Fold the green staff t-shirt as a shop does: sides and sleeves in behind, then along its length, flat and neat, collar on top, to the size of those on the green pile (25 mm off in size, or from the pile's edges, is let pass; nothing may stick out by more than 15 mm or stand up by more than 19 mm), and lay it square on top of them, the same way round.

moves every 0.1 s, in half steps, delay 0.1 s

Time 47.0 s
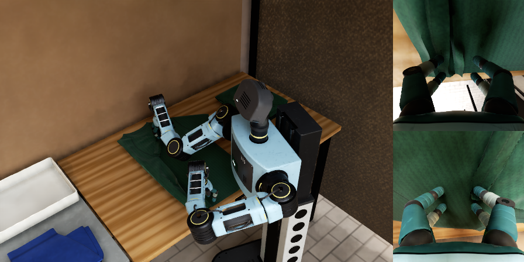C540 R442833650506599512404509472050t518467631i519533631m481533631r481467631e467795574 L493833532511599509577485562050t519533631i519466632m481467631r481533631e492770451

R524498504497502497500e497492503 L520500513
R524500504497502497500e494490499 L522502514502500496500i500502499
R526498505498500495500i500501500e491488500 L522502514502500496500
R526498505 L524502515502500496500
R528498506498500495500 L526500516504500495500
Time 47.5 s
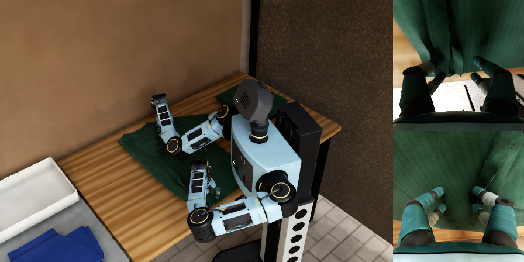C540 R447833651509599510405511472049t518467631i519533631m481533631r481467631e466794575 L497833535514598511577482562050t519533631i519467631m481467631r481533631e492771453

R529498504 L528500517
R529498504498500495500e497494503 L526500516
R521498503499500497500 L519500511
L511502505501500498500
hold
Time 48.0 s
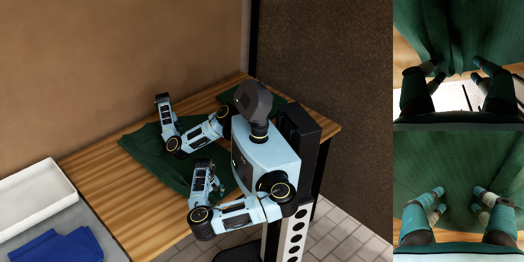C540 R452833652512599509405514472050t518467631i519533631m481533631r481467631e465793575 L502832538516598512576480561049t519533631i519467631m481467631r481533631e492772455

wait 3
Li500500501
hold
L501500498
L495502496
L489502491
L484502486499500502500
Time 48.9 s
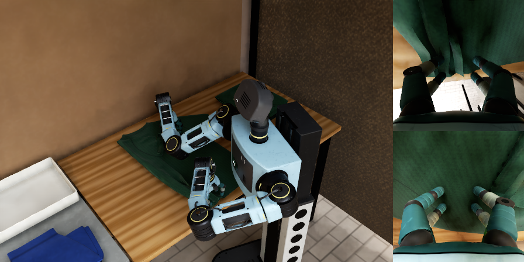C540 R452833652512599509405514472050t518467631i519533631m481533631r481467631e465793575 L501832538516598512576480561048t519533631i519468631m481468631r481533631e492772455

L481502483i500499500
L482502481498500504500
L483502484m500498500
L485504485498500504500i500497500
L483504484
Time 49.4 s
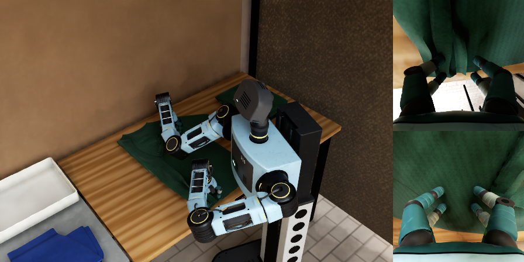C540 R452833652512599509405514472050t518467631i519533631m481533631r481467631e465793575 L497833535514598512577481561048t519533631i519469631m481468631r481533631e492771453

L483502484497500503500m500497500
L483502484i500496500
L485502485497500503500
L485502485498500504500
L487502485498500504500
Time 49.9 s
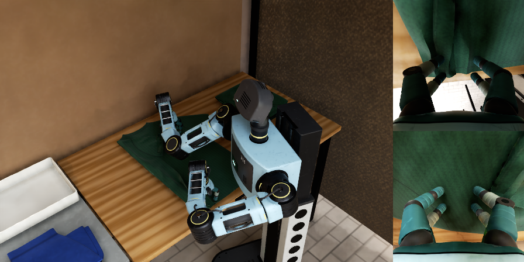C540 R452833652512599509405514472050t518467631i519533631m481533631r481467631e465793575 L494833532513599510577484562049t519533631i519467631m481467631r481533631e493770451

L487502485i500497500
L487502485498500504500
L487502485m500497501
L489502486497500503500
L489502486i500499500
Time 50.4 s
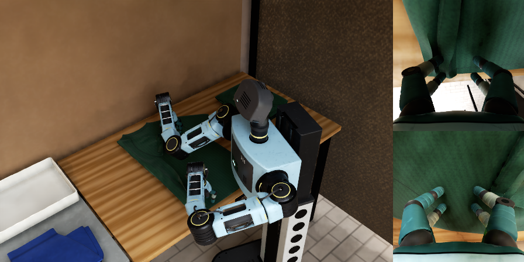C540 R452833652512599509405514472050t518467631i519533631m481533631r481467631e465793575 L491833529511599509577486562051t519533631i519466631m481467631r481533631e493769449

L490502487
L488502488499500502500
L490502489498500504500i500499500
L490502489i500500501
L490502487i500500501
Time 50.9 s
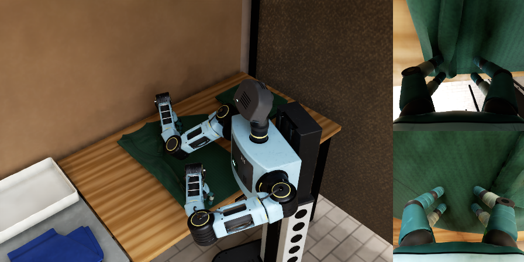C540 R452833652512599509405514472050t518467631i519533631m481533631r481467631e465793575 L488833527509599507578489562051t519533631i519466631m481467631r481533631e493768448

L492502490499500502500
L493500490m500498500
Li500499500
hold
hold
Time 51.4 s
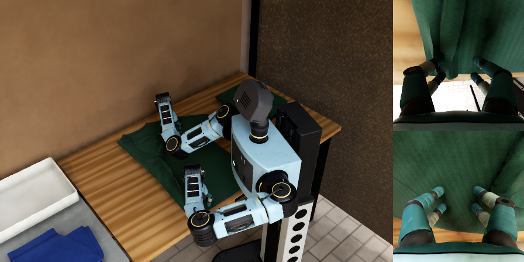C540 R452833652512599509405514472050t518467631i519533631m481533631r481467631e465793575 L487833526508599506578490562049t519533631i519467631m481466631r481533631e493768447

Li500499499
hold
R503492499t500501500i500499500m500499500r500501500 L503496499i500500499m500501500r500499500
R502482501499500502500e490486502 L503486499499500502500m500502500
R501472503498500504500t500502500i500497500m500497500r500503500e482472501 L503474499498500504500t500498500i500502500m500503500r500497500
R501464503499500506500t500506499i500491499m500491499r500509499e476460500 L503468499t500494499i500508500m500508499r500492499
R502460501499500508500t500502500i500497500m500497500r500503500e477458498 L504464500497500503500t500498500i500502501m500503500r500497500
R503458499t500506499i500491498m500491498r500509498e478460499 L503464499497500503500t500493499i500510499m500510499r500490499
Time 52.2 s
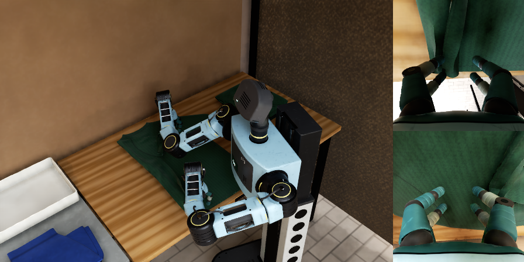C540 R452828653509599508405511472042t518470631i519529631m481528631r481472631e462787575 L487829526507600506578491562043t519529631i519471630m481470631r481529631e492765447

R499456497498502505500t500500501i500501500m500501500r500499500e477456498 L504462502497500503500t500499500i500500501m500501500r500501500
R496454494498504505500e476450494 L505462502496500505500
R493452486499508506500t500501501i500499501m500499501r500501501e477448488 L508460506t500500501i500499501m500499501r500502501
R489450480499508506500t500505499i500493499m500493499r500508499e481450483 L512458508498500505500
R484448471499508506500t500503499i500497500m500497500r500503500e484452477 L516458509498500505500t500498500i500504499m500503500r500498500
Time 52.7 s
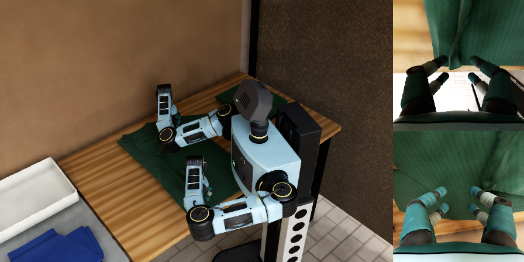C540 R451819652505600507403506475038t518472631i519527631m481526631r481474631e457777573 L487821526504600503578495562038t519527631i519473631m481473631r481527631e491761449

R481446465497508507500t500509498i500488497m500488497r500512497e484444471 L517458512496500505500t500493498i500512497m500511497r500489497
R476444461497508507500t500501500i500499500m500499500r500501500e486438467 L518458513496500505500t500497499i500503499m500503499r500497499
R471442456499508508500t500505499i500492498m500493498r500508498e490444463 L519456515t500492498i500511497m500511497r500489497
R474448460t500498501i500504502m500505502r500495502 L519462515497500503500t500499500i500501500m500502500r500499500
R484466471498504504500 L514476508t500494499i500509498m500509498r500491498
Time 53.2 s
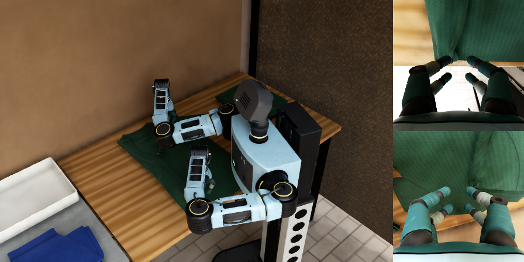C540 R445808644499600505402501481023t518479630i519518629m481518629r481482629e455766566 L491812529501600501578499562023t519521630i519482629m481481629r481520629e490756453

Rm500505502 L507488503499500502500t500503501i500494502m500495502r500505502
Lr500505502
hold
Lt500502501
R502502496 L501502498
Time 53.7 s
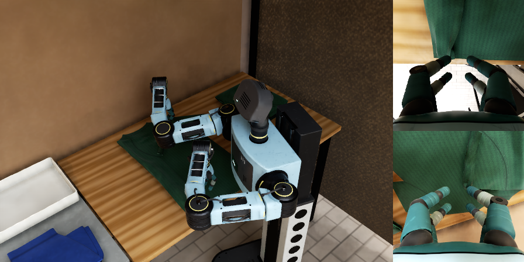C540 R444805642499600505402500482029t518477631i519522631m481523631r481477631e455765565 L492810530500600500578500562028t519522631i519478631m481478631r481522631e490755454

R496520479500502496500 L493516492502500496500
R490544458499502493500 L481532485504500495500
R486558443499502488500 L474544480506500492500
R486562439499502488500 L472546479508500493500
R488560444499504488500 L476546480508500493500
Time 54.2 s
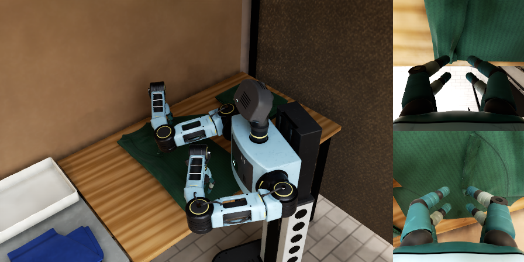C540 R442812635504600504402504483029t518477631i519523631m481523631r481477631e457769558 L488816528504600502578496562030t519523631i519477631m481478631r481523631e491759450

R491558452498504490500 L479542484508500493500
R493552462496504489500 L484540486506500492500
R493546471496502489500 L487536490506500492500
R497540483498502490500 L494532493505500494500
R500536491499502493500 L497530497506500496500
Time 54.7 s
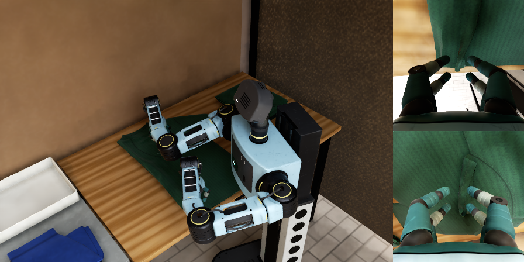C540 R440825626513599502402513485029t518477631i519523631m481523631r481477631e460774553 L484825525510599507577487562030t519523631i519477631m481478631r481523631e492765446

R502534496500500496500 L501528498503500497500
R503532499 L503528499503500497500
R501528498501500498500 L503524499
R501522498501500498500 L504520500503500497500
R501516498502500496500 L504514500
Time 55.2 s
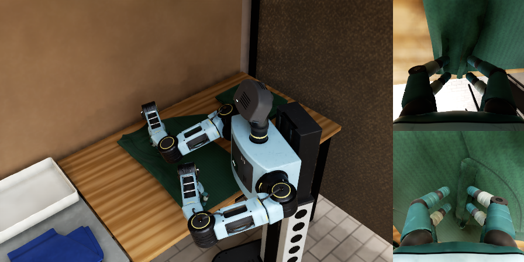C540 R439831626516599502402516486029t518477631i519523631m481523631r481477631e460776554 L484830525513599510577484562030t519523631i519477631m481478631r481523631e493768445

R503510499 L504510500
R504504500 L504504502501500498500
R506500501 L505502502
R509498500 L509500504501500498500
R511498500 L511500505503500499500
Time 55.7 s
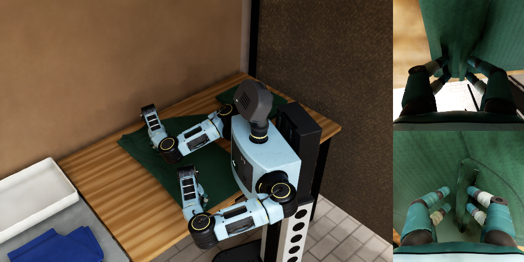C540 R440833626517599503403517486029t518477631i519523631m481523631r481477631e461777554 L484832526514598510577482561030t519523631i519477631m481478631r481523631e493769446

R513498499 L512500508
R515500500 L514498508503500499500
R517500501 L517498510
R519498502 L519498511501500498500
R521498503 L519500511501500498500
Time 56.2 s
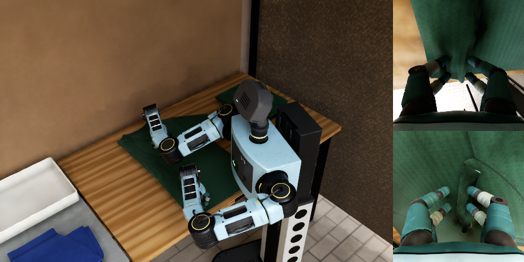C540 R442833626517599503403517486029t518477631i519523631m481523631r481477631e461778553 L487832528515598512577481561030t519523631i519477631m481478631r481523631e493770447

R523498502 L518500513
R523498502 L520500513501500498500
R523498502 L522498514
R519498502 L517498510
hold
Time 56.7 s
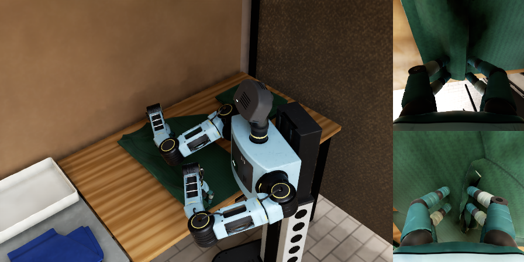C540 R447833627517599503402517486029t518477631i519523631m481523631r481477631e462778553 L491832531516598512577480561030t519523631i519477631m481478631r481523631e493770449

hold
hold
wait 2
R509500500
R515500500 L503498499
R520498500 L502496501
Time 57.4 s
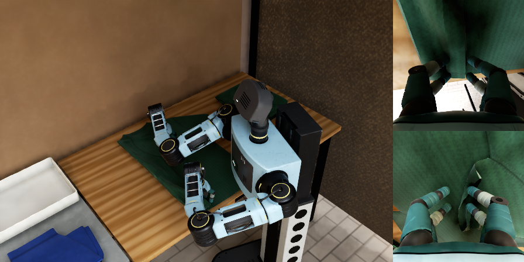C540 R448833627517599503403517486029t518477631i519523631m481523631r481477631e462778552 L491832531516598512577480561030t519523631i519477631m481477631r481523631e493770449

R522498501 L504494502499500502500
R522498501 L504492502
R521498503 L503492499
R519498502 L503490499499500502500
R519498502 L503488499
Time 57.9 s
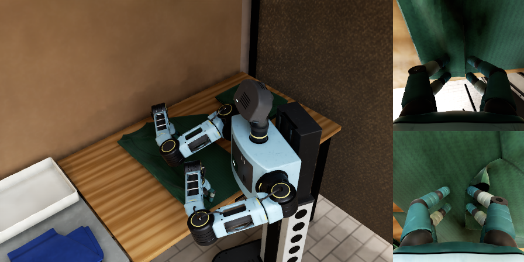C540 R452833628517599503403517486029t518477631i519523631m481523631r481477631e462779552 L491831531515598512577481561030t519523631i519477631m481477631r481523631e493770449

R520498500 L503488499498500504500
R520498500 L503486499
R520496500 L503486499498500504500
R519494502499500502500e504508502 L503484499497500503500
R519488502498500504500 L503482499495500506500
